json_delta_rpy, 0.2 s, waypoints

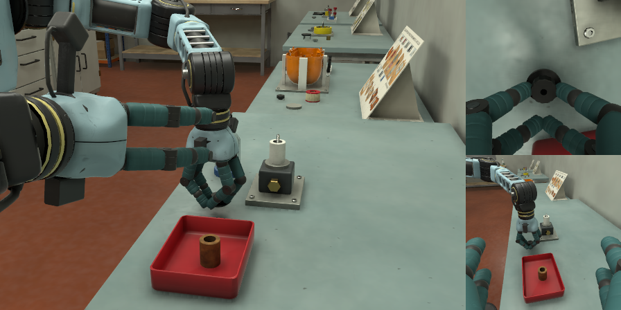R 573 -168 264, -2 97 -24, 100 2 -1, 112, tips 19 -66 131, 19 66 131, -19 66 131, -19 -66 131. L 502 147 33, 0 0 -100, 100 -4 0, 20, tips 18 18 130, 19 -18 131, -19 -6 126, -19 6 126. Base. Camera 834 -560 410, -36 86 -35, 92 38 0

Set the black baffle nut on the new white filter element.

{"right": {"position": {"x": -0.2, "y": -0.1, "z": 0.0}, "rotation": {"roll": 0.0, "pitch": -0.1, "yaw": 0.0}}, "left": {"position": {"x": 19.1, "y": 18.9, "z": 43.5}, "rotation": {"roll": 0.0, "pitch": 0.0, "yaw": 26.0}, "grip": 0.05, "thumb": {"thumb_x": 0.0, "thumb_y": -14.7, "thumb_z": -4.8}, "index": {"index_x": 0.0, "index_y": 21.0, "index_z": -9.0}, "middle": {"middle_x": 0.0, "middle_y": 7.4, "middle_z": -2.5}, "ring": {"ring_x": 0.0, "ring_y": -6.8, "ring_z": -3.5}}, "base": {"forward": 0.0, "left": -0.1, "turn_left": 0.0}}
